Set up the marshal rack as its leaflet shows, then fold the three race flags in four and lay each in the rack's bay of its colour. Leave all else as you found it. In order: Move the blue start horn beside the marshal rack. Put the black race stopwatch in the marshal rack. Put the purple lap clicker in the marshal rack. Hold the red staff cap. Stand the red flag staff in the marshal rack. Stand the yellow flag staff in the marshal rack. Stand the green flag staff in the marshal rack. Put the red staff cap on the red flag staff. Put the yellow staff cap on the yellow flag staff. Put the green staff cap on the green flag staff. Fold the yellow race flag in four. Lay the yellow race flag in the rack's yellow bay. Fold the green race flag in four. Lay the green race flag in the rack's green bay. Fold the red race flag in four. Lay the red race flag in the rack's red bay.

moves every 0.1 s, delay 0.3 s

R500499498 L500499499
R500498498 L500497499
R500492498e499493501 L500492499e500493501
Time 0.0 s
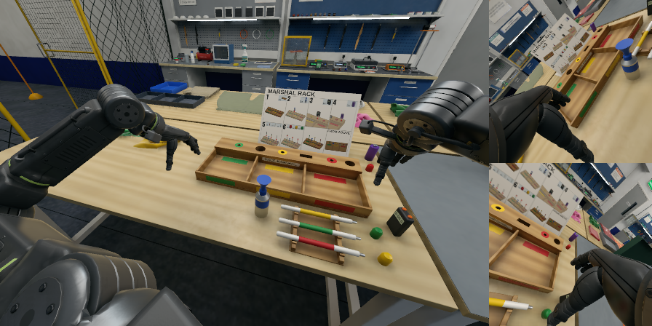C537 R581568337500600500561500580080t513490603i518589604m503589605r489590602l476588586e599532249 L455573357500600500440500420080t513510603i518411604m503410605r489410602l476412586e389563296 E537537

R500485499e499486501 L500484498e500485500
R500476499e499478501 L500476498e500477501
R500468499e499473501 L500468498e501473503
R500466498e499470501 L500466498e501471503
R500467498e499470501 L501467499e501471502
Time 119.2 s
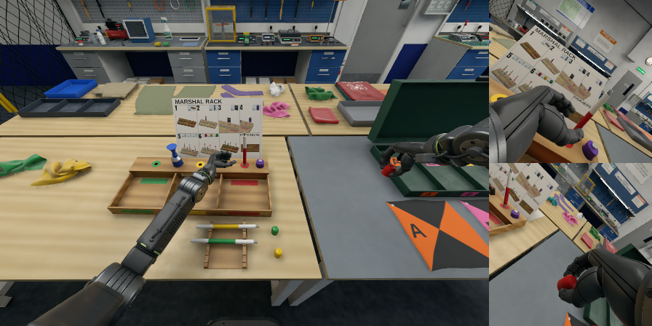C546 R597590335500600500497500600018t513524604i520554605m505554605r491536547l481535543e627552243 L484619376588526540541503409030t513482604i517440605m503439605r490439602l476437592e423618270 E500545

L498497463492512519500t500499500
L499499464494510520500t500497500i500501500
L500501464495509521500t500502500i500500501
L501503463496508522500t500501500
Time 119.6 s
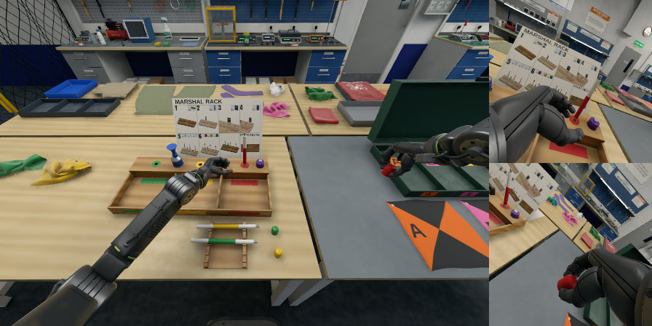C546 R598590335500600500497500600018t513524604i520554605m505554605r491536547l481535543e627552243 L483619364584546527530501405026t513479604i517440605m503440605r490440602l476438592e410614268 E500545

L502505463496508522500
L503507463496508522500i500500499
L503509464497508522500i500500499
L504511464497508522500
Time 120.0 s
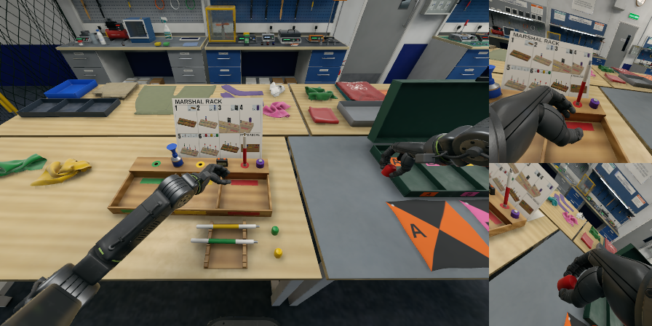C546 R598590335500600500497500600018t513524604i520554605m505554605r491536547l481535543e627552243 L483620352573566517521502402028t513480604i517440606m503440605r490440602l476439592e405610268 E500545

L505513465497508522500e498495507
L506514467496507522500e502496509
L506515469497507522500
L507517472496507522500
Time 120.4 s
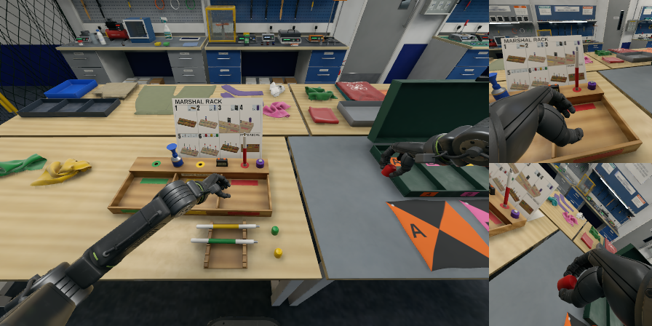C546 R598590335500600500497500600018t513524604i520554605m505554605r491536547l481535543e627552243 L484624341557582509512503401028t513480604i517440605m503440605r490440602l476439592e403609268 E500545

L509518475497507522500e512498517
L512518479497507521500e505474540
L513519482498506521500e500440567
L512523485498504521500e508414585
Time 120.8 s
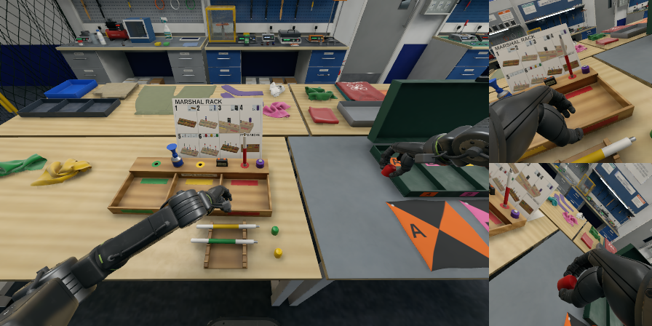C546 R597590335500600500497500600018t513524604i520554605m505554605r491536547l481535543e627552243 L486630331536593503505501400028t513480604i517440605m503440605r490440602l476439592e405609271 E500545

L507528489499502521500e526405585
L502526493499500519500e537420567
L499521497500499515500e538441546
L498512498500499510500e528465526
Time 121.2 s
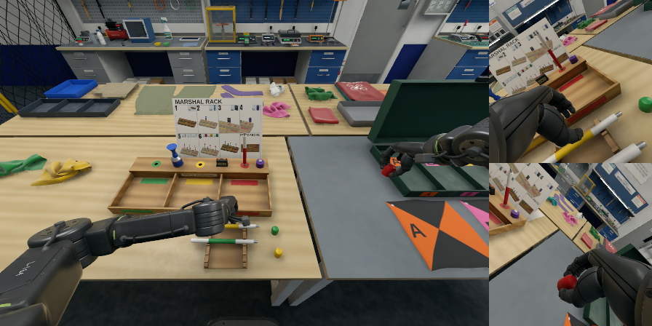C546 R598590335500600499497501600018t513524604i520554605m505554605r491536547l481535543e627552243 L491637325514599500498500400028t513480604i517440605m503440605r490440602l476439592e408588294 E500545

hold
L499501499
hold
hold
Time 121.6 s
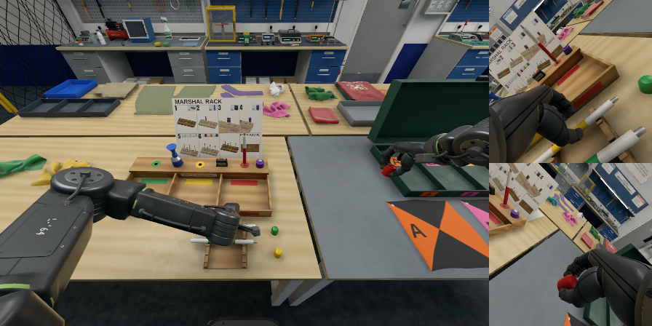C546 R597590335500600500497500600018t513524604i520554605m505554605r491536547l481535543e627552243 L491643325501600500499500400028t513480604i517440605m503440605r490440602l476439592e417574305 E500545

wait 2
L499504499r500503500l501503500
L499508500t500496500i500502500m500501500e504498502
L498514500t500499500i500501500m500502500e508496504
L498517501499500500500t500498500m501500500e508499503
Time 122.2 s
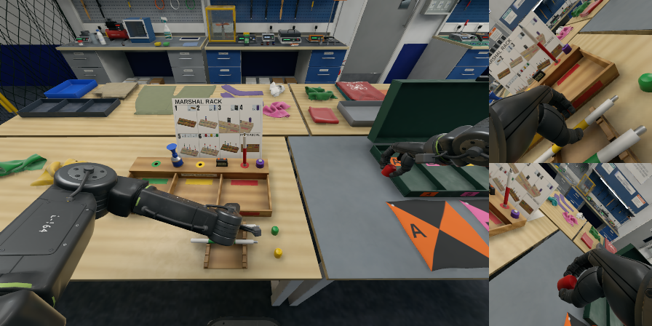C546 R597590335500600500497500600018t513524604i520554605m505554605r491536547l481535543e627552243 L491643325500600500499500400028t513480604i517440605m503440605r490440602l476439592e418573305 E500545

L498517500t500494499i500503500m500502500e506501502
L499513500t500501500i500499500m500499500e504505500
L499508499t500497500i500502500m500501500
Lt500502501m500502500
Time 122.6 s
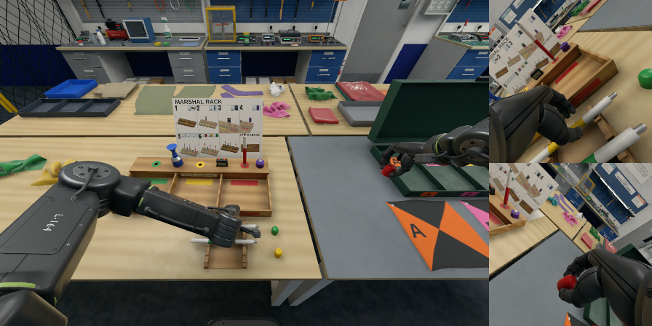C546 R597590335500600500497500600018t513524604i520554604m505554605r491536547l481535543e627552243 L491648325500600499499499400024t513478604i517442605m503441605r490443602l477441592e420573306 E500545

Lt500498500m500501500
Lt501494499i500503500m500502500
Lt500501500i500500501
Li500499500
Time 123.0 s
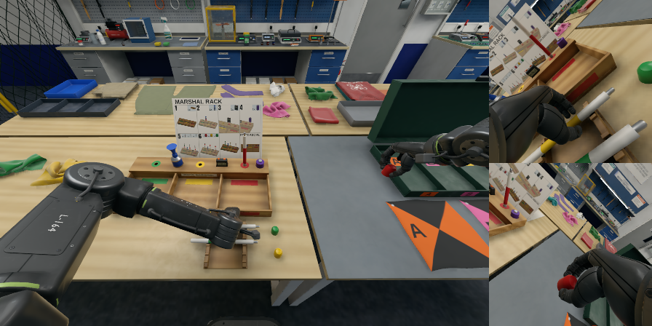C546 R597590335500600500497500600018t513524604i520554604m505554605r491536547l481535543e627552243 L490650325500600499499499400021t513477604i517443605m503442605r490443602l477441592e421574306 E500545

Lt500505501
Lt500497500i500506499m500504500r500505500l500505500
L500498499i500505500
Lt500495500m500504500r500505500l500505500
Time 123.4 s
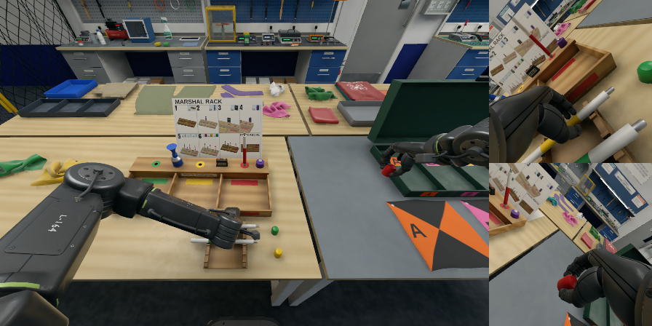C546 R597590335500600500497500600018t513524604i520554604m505554605r491536547l481535543e627552243 L490651325500600499499499400020t513476604i517444605m503444605r490443602l477441592e421574306 E500545

Lt500496500i500504500m500504500r500505500l500505500
Lt500501500i500504500m500504500r500505500l500505500
Li500505500m500505500r500505500l500505500
Li500499500m500505500r500506500l500505500
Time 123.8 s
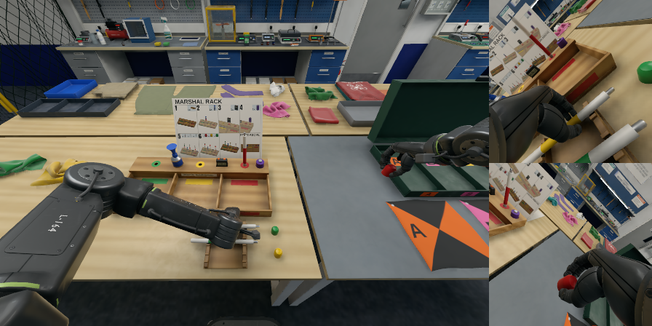C546 R597590335500600500497500600018t513524604i520554604m505554605r491536547l481535543e627552243 L491650325500600499499499400013t513474605i517449605m503448605r490448602l477447592e421574306 E500545

Lm500505500r500506500l500505500
Lt500497500i500501500m500500499r500501499
Lt501491498i500505499m500500499r500502499
Lt501486496i500508498m500500499r500502499
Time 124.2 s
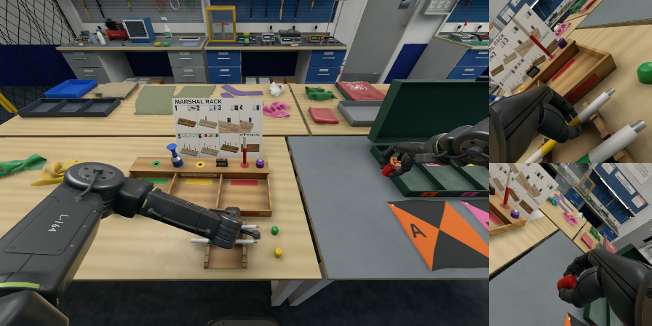C546 R597590335500600500497500600018t513524604i520554605m505554605r491536547l481535543e627552243 L491650325500600499499499400012t513477605i517451605m503453605r490453603l477453592e421574306 E500545

Lt501486496i500507498m500503499r500502499
Lr501504498
Rt502515496i499495499 Li499507497m500504498l500501500
Lr501503499
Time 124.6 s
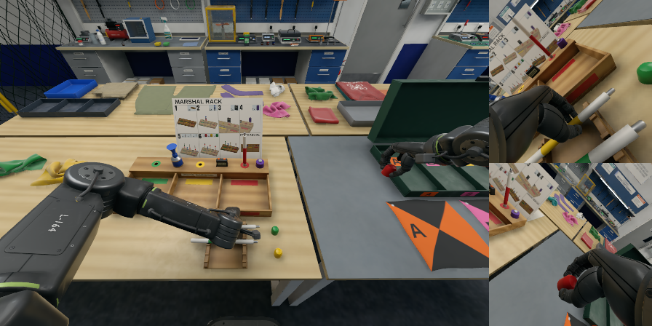C546 R597590335500600500497500600018t513524604i520554605m505554605r491536547l481535543e627552243 L491650325500600499499499400009t513474604i518452605m503452605r489453603l477456592e421574306 E500545

hold
L499499499i500506498m501503499
L499496499
L499492499
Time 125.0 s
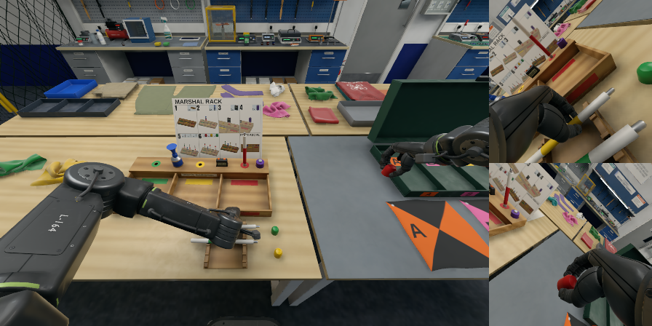C546 R597590335500600500497500600018t514524604i520554605m505554605r491536547l481535543e627552243 L491650325500600499499499400009t513474605i517453605m503453605r490453603l477456592e421574306 E500545

L499486499501500497500
Rt500515495 L499482500501499494500
L495479501501499489500
L489477503500499484500
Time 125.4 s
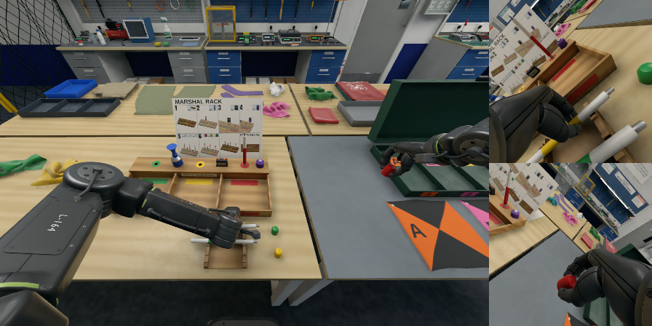C546 R597590335500600500497500600018t514524604i520554605m505554605r491536547l481535543e627552243 L491649325500600499499499400009t513474604i518453605m504452605r490453603l477457592e420573306 E500545

L485476505500498480500e457488482
L483475507501498478500
L483475508501497477500
L483475510501497477500
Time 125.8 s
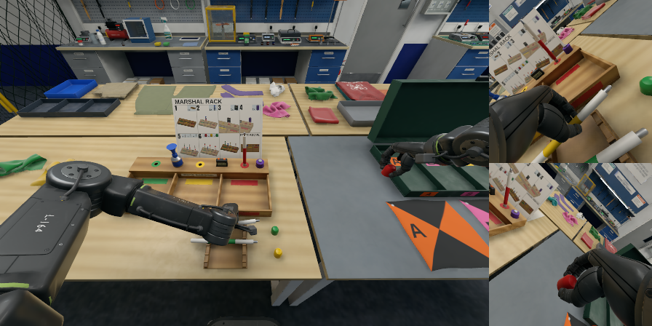C546 R597590335500600500497500600018t514524604i520554605m505554605r491536547l481535543e627552243 L489642326512599500500500400009t513474605i518452605m504453605r490454602l477457592e411571303 E500545

L482474512501496477500
L481473513501496478500
L480472514502496478500
Rt499515496 L480473514502496478500e470494470
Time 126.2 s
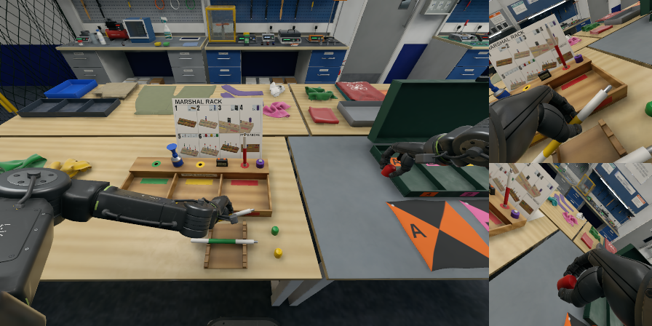C546 R597590335500600500497500600018t514524604i520554605m505554605r491536547l481535543e627552243 L485634329536593501503500400009t513474605i518452605m504453605r490454602l477457592e397568294 E500545

L481475515503495478500
L481477516503493478500
L480479519504491480500
L479480522505489481500
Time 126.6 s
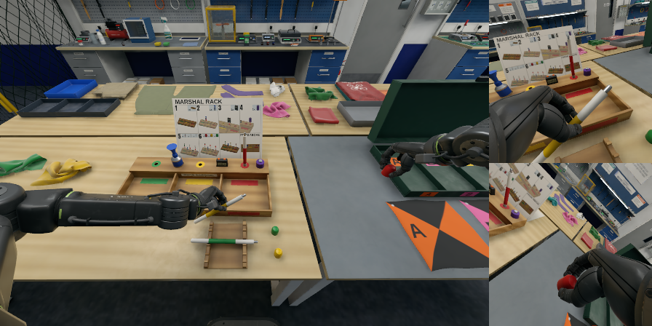C546 R598590335500600500497500600018t513523604i520554605m505554605r491536547l481535543e627552243 L479624335560580505508500400009t513474605i518452605m504453605r490454602l477457592e387567285 E500545

L479480524505488482500
L479481526505487482500
L480482527506487482500
L480483528506487482500
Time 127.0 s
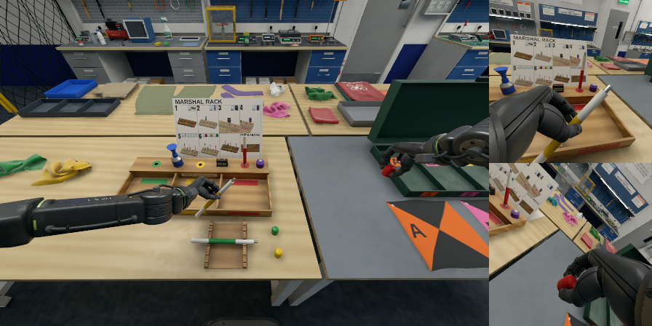C546 R598590335500600500497500600018t513523604i520554605m505554605r491536547l481535543e627552243 L474618341573567514517502402009t513474605i518452605m504453605r490454602l477457592e382569277 E500545

L480485529506487482500e501524488
L479486529506487482500e503529487
L480489530506487482500e507535488
L480490530506486482500e511537490
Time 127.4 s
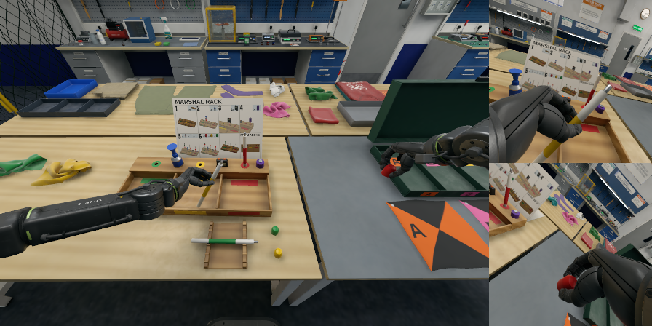C546 R598590335500600500497500600018t513523604i520554605m505554605r491536547l481535543e627552243 L468612350582550528531503405009t513474605i518452605m504453605r490455602l477457592e381574273 E500545

L483493530507484485500t499488496i500507497r500502499e516541492
L484494529507482487500e521542495
L486495529508481489500e526544497
L486494530508480490500e531544499
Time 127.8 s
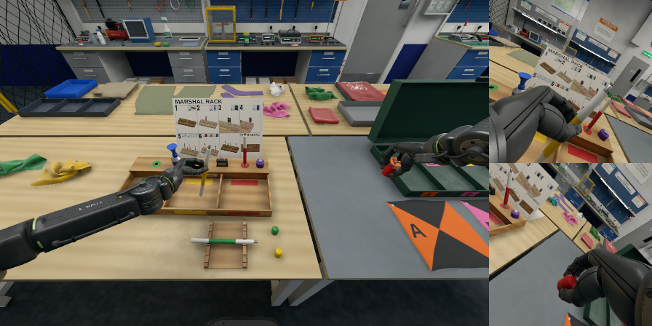C546 R598589335500600500497500600018t513523604i520554605m505554605r491536547l481535543e627552243 L462608360585532542544501410009t513474604i518452605m504453605r490455602l477457592e383584270 E500545

L486494531508480491500e536545501
L486494531508479491500e542545502
L485496533508479491500e550545503
L484498534507479491500e558544505
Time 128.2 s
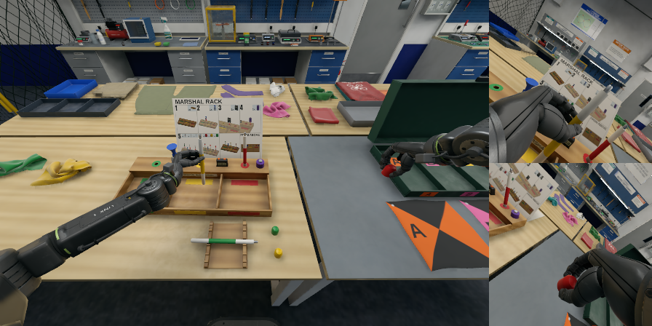C546 R598590335500600500497500600018t513523604i520554605m505554605r491536547l481535543e627552243 L457605371578518560561501421009t513474604i518453605m504453605r490455602l477457592e392597269 E500545

L480501538507478493500e566540508
L479505539505479495500e570534512
L483509534503483497500e564524513
L491512526e553516512
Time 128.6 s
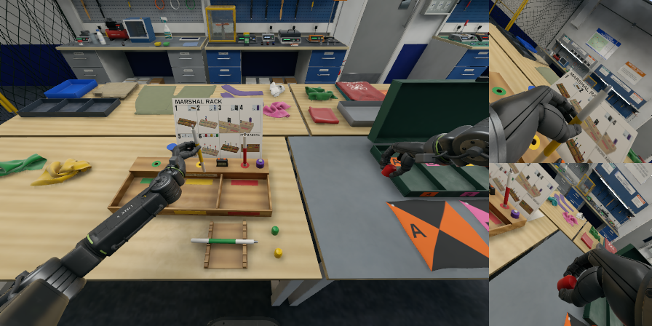C546 R598590335500600500497500600018t513523604i520554605m505554605r491536547l481535543e627552243 L452604382564505577577501436009t513474604i518453605m504453605r490455602l477457592e407611270 E500545

L497512516e538509507
L500509508e527506504
L501505503e516504502
Le509502501
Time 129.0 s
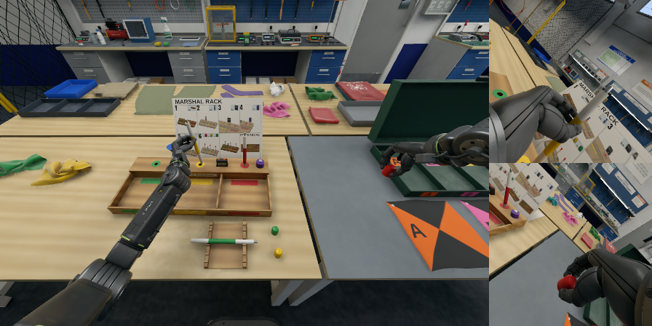C546 R597590335500600500497500600018t513523604i520554605m505554605r491536547l481535543e627552243 L446607393550501586586500450009t513474604i518453605m504453605r490455602l477457592e424617273 E500545

hold
hold
hold
hold
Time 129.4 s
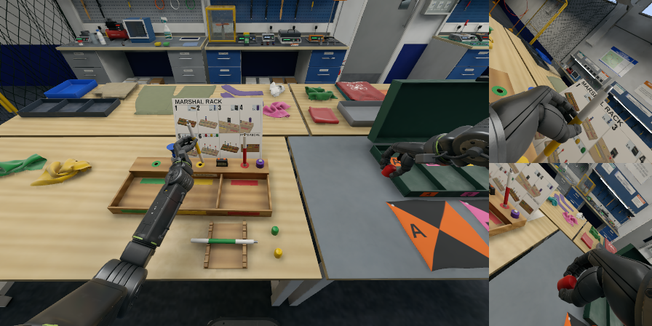C546 R597590335500600500497500600018t513523604i520554605m505554605r491536547l481535543e627552243 L446609395550501587587500450009t513474604i518453605m504453605r490455602l477457592e428618273 E500545

hold
hold
hold
Rt501516495 L498499499
Lt501488497i499507498m500504498
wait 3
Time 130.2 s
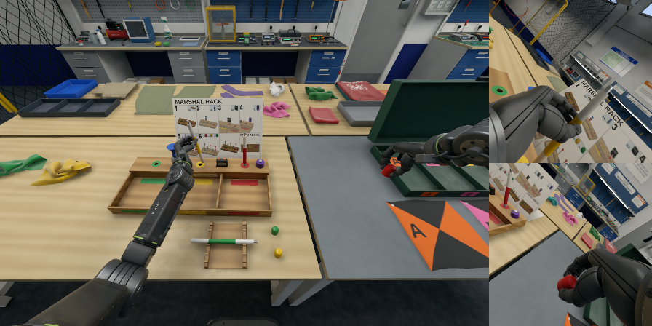C546 R597590335500600500497500600018t513524604i520554605m505554605r491536547l481535543e627552243 L446609395550501587587500450009t513474604i518452605m504453605r490455602l477457592e428618273 E500545

L499499498500500502500
L498499497500500505500
L498500497500500507500e502501499
L498501498500500507500
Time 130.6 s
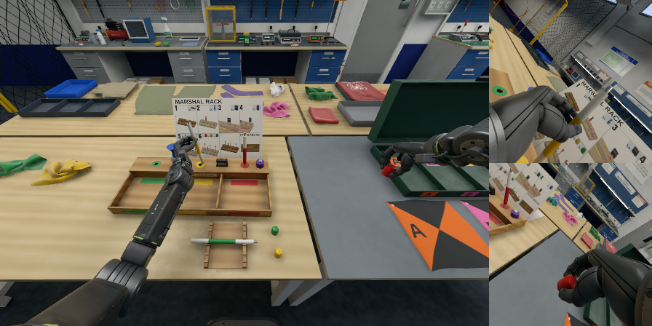C546 R597590335500600500497500600018t513524604i520554605m505554605r491536547l481535543e627552243 L446609394550501587587501450009t513474605i518452605m504453605r490455602l477457592e428618273 E500545

L499501498500500505500
hold
hold
hold
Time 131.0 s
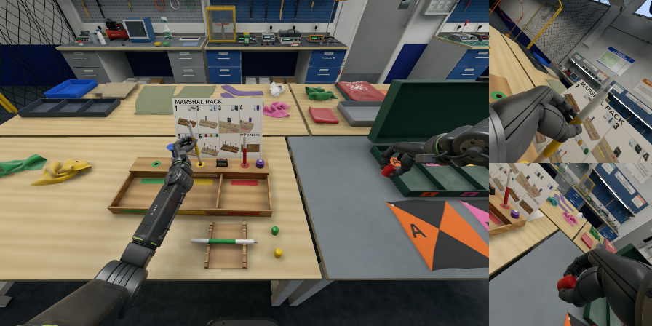C546 R597590335500600500497500600018t513524604i520554605m505554605r491536547l481535543e627552243 L446609394549504587587506451009t513474605i518452605m504453605r490455602l477457592e428619273 E500545

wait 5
L499500498
L498501498
L498502498
L498503498
L499504499
L499504499t500487496r500501500
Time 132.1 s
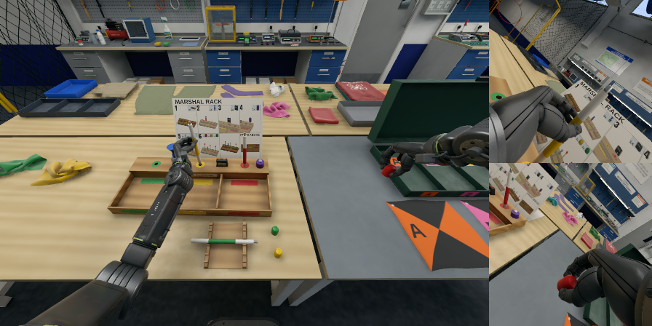C546 R597590335500600500497500600018t513524604i520554605m505554605r491536547l481535543e627552243 L446609394549505587587507450009t513474605i518452605m504453605r490455602l477457592e428619272 E500545

L499504500
L499504499
L499503499
hold
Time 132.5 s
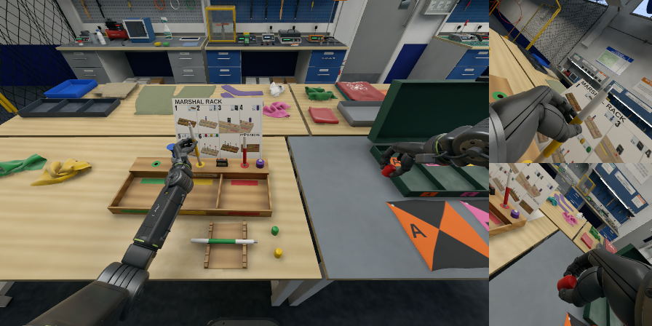C546 R597590335500600500497500600018t513524604i520554605m505554605r491536547l481535543e627552243 L446611394549505587587507450009t513474605i518452605m504453605r490455602l477457592e429619272 E500545

hold
hold
L499500499
L499502499
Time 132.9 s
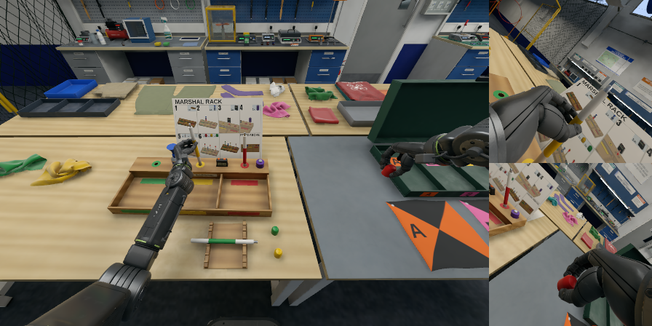C546 R597590335500600500497500600018t513524604i520554605m505554605r491536547l481535543e627552243 L446612394549505587587507450009t513474605i518452605m504453605r490455602l477457592e430619272 E500545

L499504499
L499506499
L499507499
L499507499
L499507499
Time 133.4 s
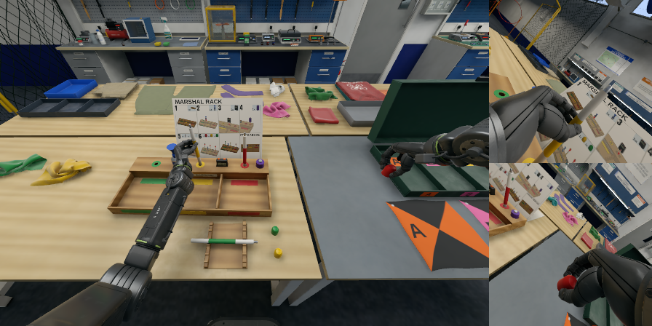C546 R597590335500600500497500600018t513524604i520554605m505554605r491536547l481535543e627552243 L446613394549505587587507450009t513474605i518452605m504453605r490455602l477457592e431620272 E500545

L499507499
L499507499
L499507499
L498507499
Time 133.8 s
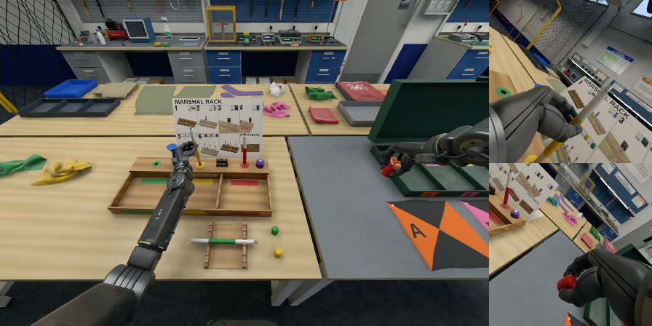C546 R597590335500600500497500600018t513524604i520554605m505554605r491536547l481535543e627552243 L446616394549505587587507450009t513474605i518452605m504453605r490455602l477457592e433620271 E500545

L499507499
L499507499
L499507498
L499507498
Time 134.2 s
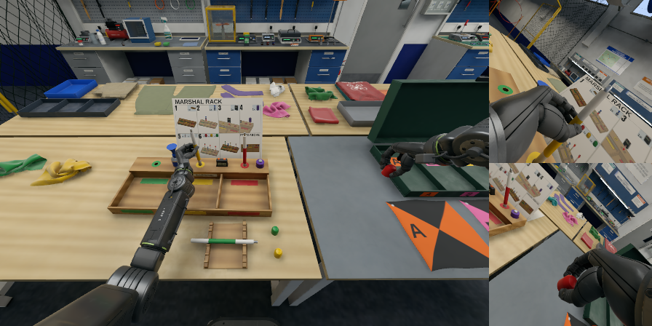C546 R597590335500600500497500600018t513524604i520554605m505554605r491536547l481535543e627552243 L446618394549505587587507450009t513474605i518452605m504453605r490455602l477457592e435621271 E500545

L499506498
L499506499
L499505499
hold
